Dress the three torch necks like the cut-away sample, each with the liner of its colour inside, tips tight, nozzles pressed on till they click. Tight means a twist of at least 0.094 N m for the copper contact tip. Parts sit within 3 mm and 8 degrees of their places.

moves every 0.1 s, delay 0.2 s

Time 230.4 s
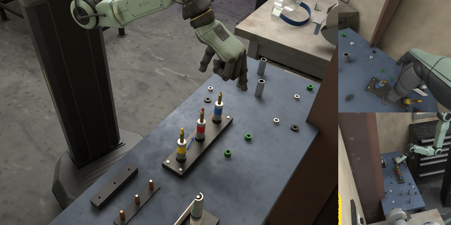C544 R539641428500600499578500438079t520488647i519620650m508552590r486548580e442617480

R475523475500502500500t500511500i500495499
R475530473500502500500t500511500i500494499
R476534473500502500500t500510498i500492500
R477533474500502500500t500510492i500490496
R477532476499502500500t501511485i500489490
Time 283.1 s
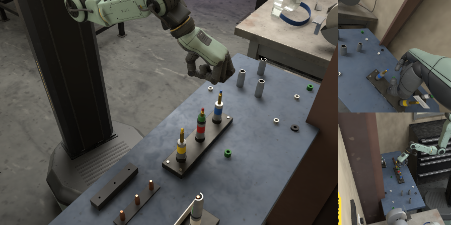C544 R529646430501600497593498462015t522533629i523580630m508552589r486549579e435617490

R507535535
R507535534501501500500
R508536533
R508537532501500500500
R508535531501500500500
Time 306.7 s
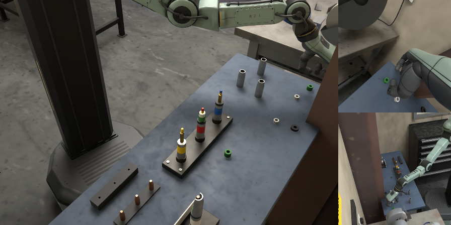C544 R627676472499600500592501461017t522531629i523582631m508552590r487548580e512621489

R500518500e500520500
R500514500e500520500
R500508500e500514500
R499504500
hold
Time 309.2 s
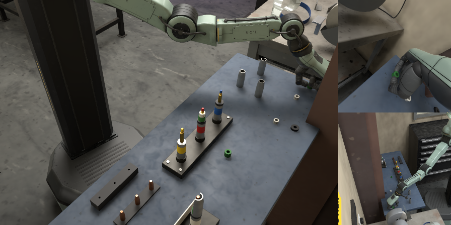C544 R627688472499600500592501461006t522537628i524572630m508552585r487548576e512634489

Rr500501497
hold
R500499500
R500495500e500496500
R500489500e500489500
R500482500e500482500
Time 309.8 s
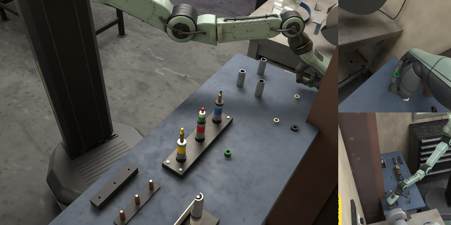C544 R626687472499600500592501461006t522537629i524572631m508552581r487549571e512634489

R500476500e500479500
R500475500e500479500
R500476500e500480500
R500481500e500481500
R500483500e500481500
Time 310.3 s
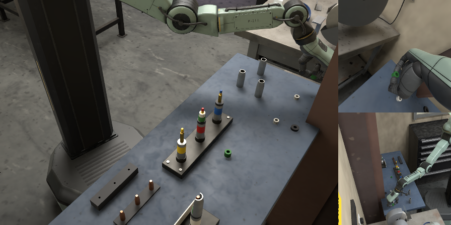C544 R627677472499600500592501461006t522537629i524572631m508552581r487550571e512625489

R499481500e500481500
R500479500e500480500
R500481500e500480500
R500482500e500481500
R500485500e499482500
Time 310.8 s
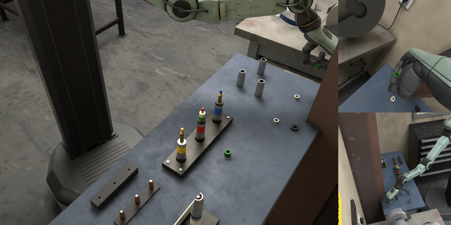C544 R627666472499600500592501461006t522537629i524572631m508552581r487550571e512615489

R500491500e499486500
Re499494500
hold
hold
hold
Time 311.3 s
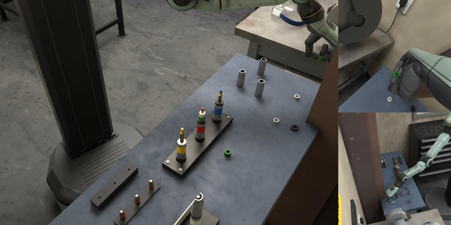C544 R627659472499600500592501461006t522537629i524572631m508552580r487550571e512607489

R498499499
R489496494
R478494489
R470494485i501497498
R466495483500499500500t500503499i501496498m500501499r500501499
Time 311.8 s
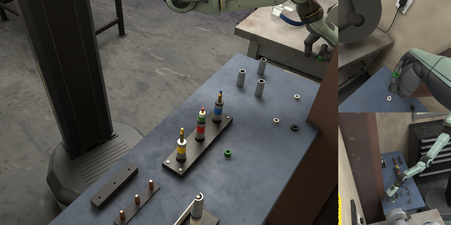C544 R625659471499600500592501461006t522537629i524572631m508552580r487550571e510610489

R463496482500499500500m500501498r500501498
R459495480t500504499i500495498m500501497r500501498
R456493478t501505498m500501497r500501498
R455492476500500501500i501495497r500501498
R455492476499499500500t501506498i501494497
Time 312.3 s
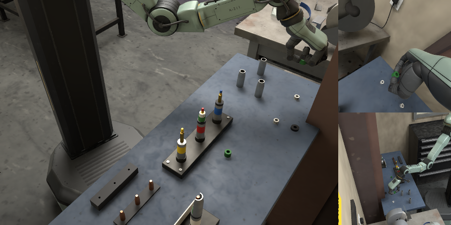C544 R606656462501600499593499462007t522537629i524571630m508553579r487551570e496628485

R455493476m500500499
R454494476
R454495477
R454497477500500501500
R456497477
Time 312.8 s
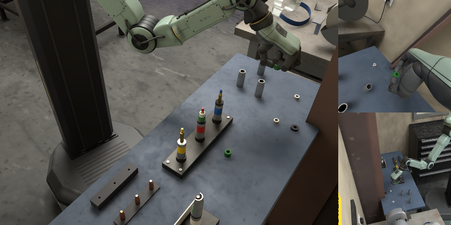C544 R581651449502600498593497463007t523537629i524571630m508554576r487552568e481640480

R456497476500499501500
R456497476
R456499477500500500500
R456502479
R461505482
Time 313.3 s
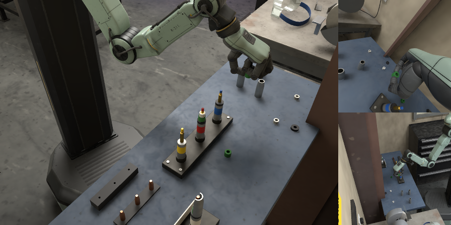C544 R557650437503600498593497464006t523537629i524571630m508554576r487552568e467648476

R471508486
R482509490i501495498
Rt500505499
R499501499t500503500i501497499
R500500500m500499502r500499502
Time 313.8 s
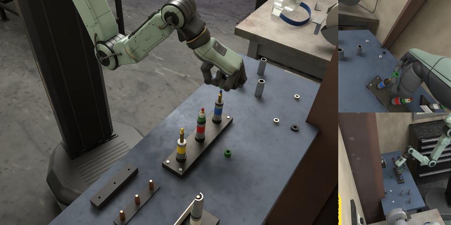C544 R539652428503600498593496464006t523537629i524571630m508554576r487552568e455652475

Rt500503499m500499503r500499503
R500502500499500501500m500499504
R500508500499500504500
R500512501500500505500
R500511500
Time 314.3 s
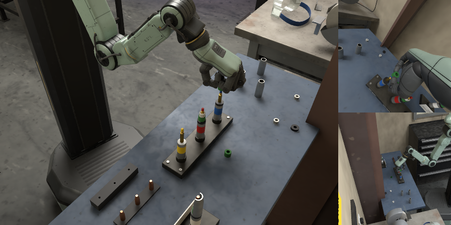C544 R539653428502600497593497464006t522537629i525571630m508553579r487551570e455652475

R500508499
R500506498
R501504499
R501501501
R501500502
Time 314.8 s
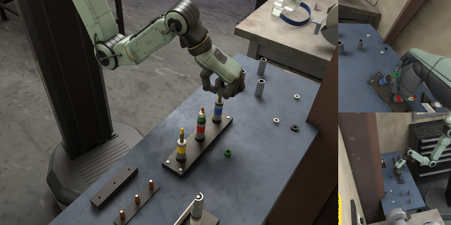C544 R539658427498600497593501464006t522537629i525571630m508553580r487551571e455653476

R499500502
R498500501
R498500499
R499501498t501503499i500496498r500499501
R501501498t501504499
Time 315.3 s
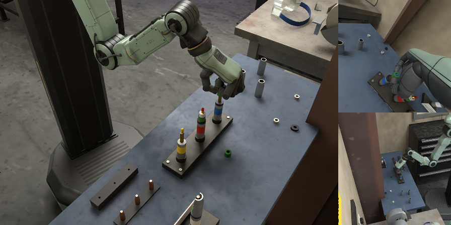C544 R539659428498600497593501463006t522537629i525572631m508553580r487551571e454653476

R501501499t501503499m500500499r500500499
R500503501r500501500
R499505501m500501500
R499503501m500500501r500500501
hold
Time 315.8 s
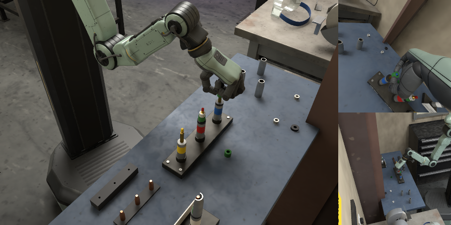C544 R539660428498600497593501463006t522537629i524571630m508553579r487550571e454653476

hold
R500506500
R500512500t500502499i500498499
R500512500t500501500i500499500
R500509500t500499500i500501500
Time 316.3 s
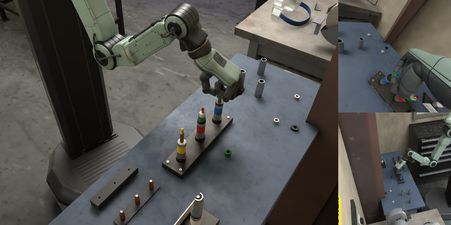C544 R539661428498600497593501463006t523537629i524571630m508553580r487550571e453653477

R500505500
Rt500499500i500501500
R500499500t500499500i500501500
R500496500t500496501i499503500
R500483500t500494500i499508500m500500503r500499502
